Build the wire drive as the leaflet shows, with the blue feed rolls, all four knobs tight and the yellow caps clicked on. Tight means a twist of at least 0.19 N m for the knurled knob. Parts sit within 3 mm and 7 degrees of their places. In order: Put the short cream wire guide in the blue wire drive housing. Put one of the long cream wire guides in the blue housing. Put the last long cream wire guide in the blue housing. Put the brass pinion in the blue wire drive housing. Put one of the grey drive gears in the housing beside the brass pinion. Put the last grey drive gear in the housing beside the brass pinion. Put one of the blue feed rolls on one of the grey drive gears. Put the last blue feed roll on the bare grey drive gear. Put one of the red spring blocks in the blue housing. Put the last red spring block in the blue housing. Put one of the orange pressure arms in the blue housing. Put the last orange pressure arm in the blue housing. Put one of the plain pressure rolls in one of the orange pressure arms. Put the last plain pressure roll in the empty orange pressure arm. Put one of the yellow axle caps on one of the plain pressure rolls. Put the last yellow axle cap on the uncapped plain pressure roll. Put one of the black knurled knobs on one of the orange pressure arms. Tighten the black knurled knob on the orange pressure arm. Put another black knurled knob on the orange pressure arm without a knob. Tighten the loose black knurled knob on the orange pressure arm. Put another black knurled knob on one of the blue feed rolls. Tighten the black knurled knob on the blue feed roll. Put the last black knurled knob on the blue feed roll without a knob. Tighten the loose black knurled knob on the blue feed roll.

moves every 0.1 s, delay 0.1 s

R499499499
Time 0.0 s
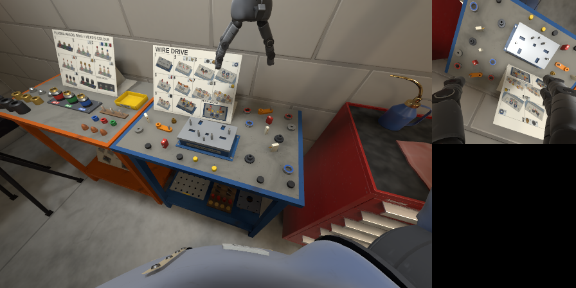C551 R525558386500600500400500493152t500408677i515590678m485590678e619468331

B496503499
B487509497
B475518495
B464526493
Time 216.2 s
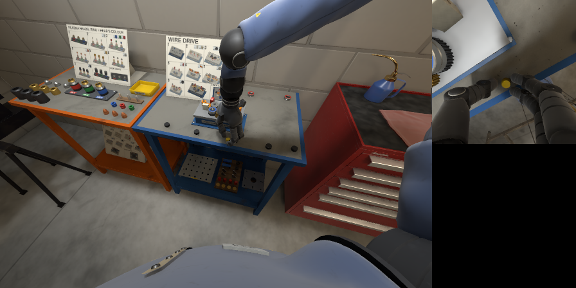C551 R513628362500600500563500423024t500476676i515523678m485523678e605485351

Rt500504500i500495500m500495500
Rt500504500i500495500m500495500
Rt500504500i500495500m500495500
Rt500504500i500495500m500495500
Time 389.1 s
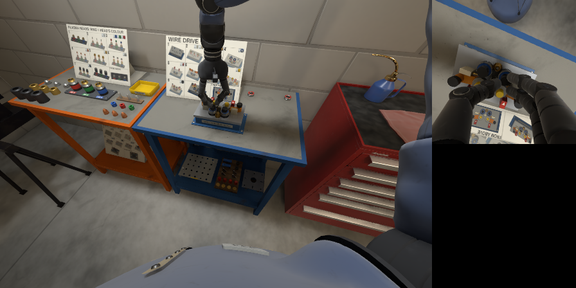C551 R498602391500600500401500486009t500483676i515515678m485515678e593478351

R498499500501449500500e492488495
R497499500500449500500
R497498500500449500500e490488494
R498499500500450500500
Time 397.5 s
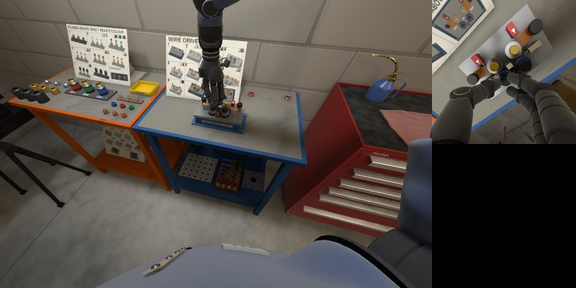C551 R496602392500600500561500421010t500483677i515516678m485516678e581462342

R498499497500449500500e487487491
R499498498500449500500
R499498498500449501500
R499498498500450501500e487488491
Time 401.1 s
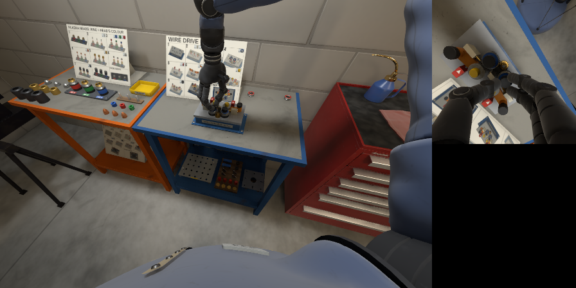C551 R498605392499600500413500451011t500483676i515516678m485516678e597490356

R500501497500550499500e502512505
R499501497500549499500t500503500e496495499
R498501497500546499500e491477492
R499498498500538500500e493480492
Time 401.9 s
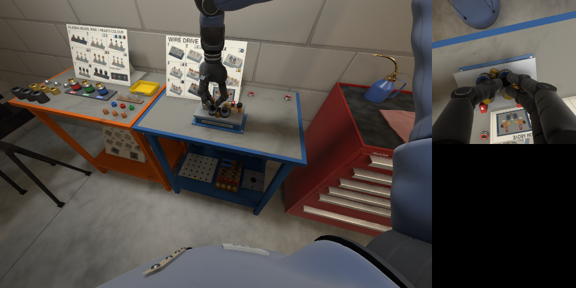C551 R498603391500600500414500551006t500485676i515515678m485514678e596487355

R498498498m500498499
Rm500498499
R499497498500495500500t500492500i500507500m500506499
R499496498500487500500t500493500m500508499
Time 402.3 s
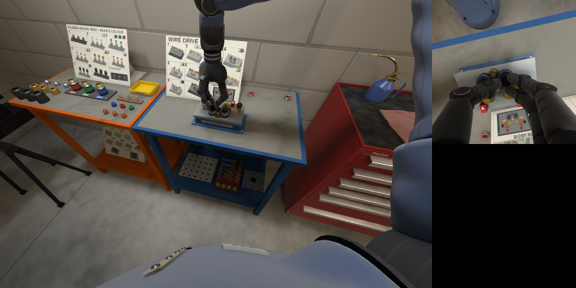C551 R498603390500600500414500551008t500484676i515515678m485513678e596487354

R499496499500477500500m500508500e498494497
R499498500500470500500m500505501e496492497
R499500500500470500500
R499501500500475500500
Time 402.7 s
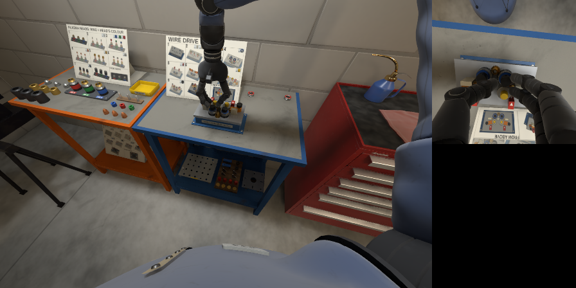C551 R498603391500600500402500517022t500477676i515522678m485521678e595484353

R499505500500484500500
R498507500501493500500
R498508499
R499506499500500500500
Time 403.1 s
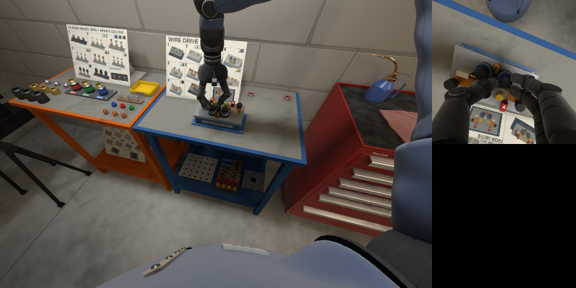C551 R498605391500600500400500497023t500477676i515522678m485522678e594484354

R500504499t500505500i500495500m500496500
Rt500504500
Rt500503501m500495500
Rt500503501i500501500m500501500
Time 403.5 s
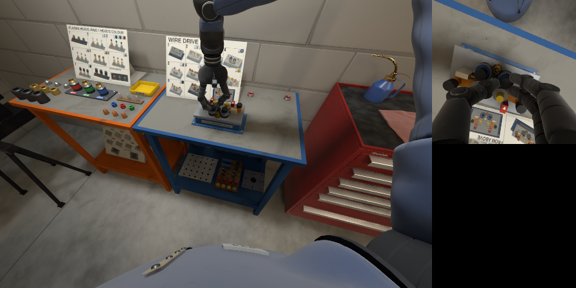C551 R498606391500600500400500497016t500480676i515520678m485520678e594485355

Rt500503501i500501500m500501500
Rt500503499i500495498m500495498
Rt500512495i500486495m500486495
Rt500520490i500479492m500479492
R498502498500506501500t500521490i500480492m500480492
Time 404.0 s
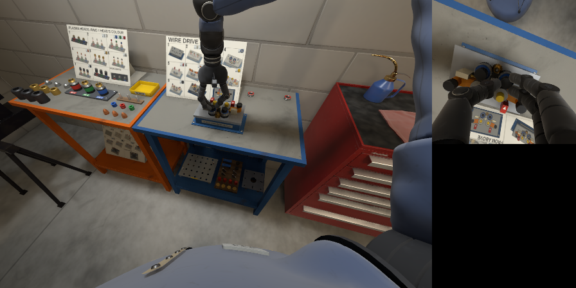C551 R498606391501600500400501497012t500483675i515518678m485519678e594485355

R499502498500514501500t500521490e502506502
R499502498500523500500
R498502498500530500500
R498502498500535501500i500482493e506512505
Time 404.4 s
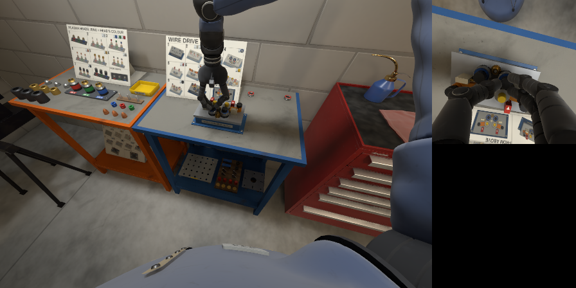C551 R498606391501600501401501515010t500484675i515516677m485517677e594485355

R498502498500536501500
R498502498500533500500
R498502499500527500500
R499502499500518500500
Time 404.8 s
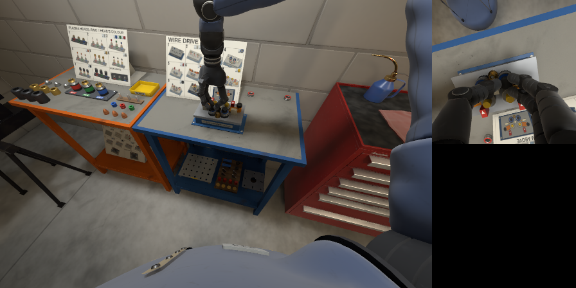C551 R497606391500600500419500559010t500483675i515516677m485517677e596489356

R499502499500509500500
hold
Ri500485494m500480492
Rt500521490i500486494
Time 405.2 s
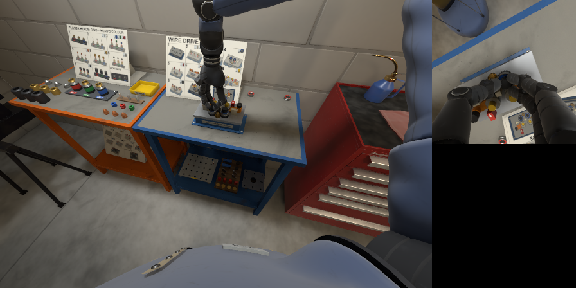C551 R497606390501600500429500571011t500483675i515515677m485518678e596491357

Rt500510496i500493498m500490497
Rt500499500i500499500m500500501
Rt500498500i500502500m500501500
Rt500498500i500503500m500502500
Rm500502499
hold
R500499501500492500500e499497498
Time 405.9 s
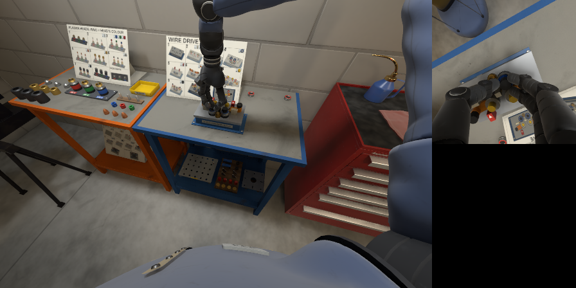C551 R497607390500600500429500571016t500480675i515516677m485521678e596491357

R499496501500479500500
R499494501500467500500i500501500
R499495501501460500500e497490496
R500499500501460500500t500501499e498490496
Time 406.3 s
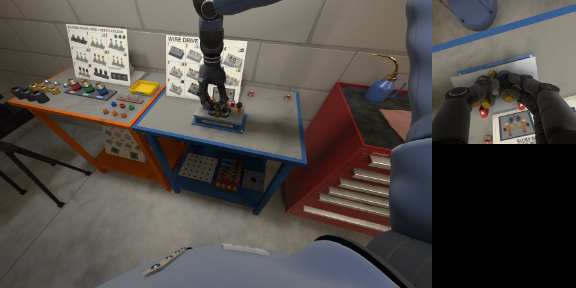C551 R497606391500600500413500549018t500479675i515518677m485521677e596488356

R500503498500463500500t500498501i500501501m500501501
R500504499500474500500t500497502i500497501m500496501
R500502499500488500500i500502501
R500500499500503500500m500496501
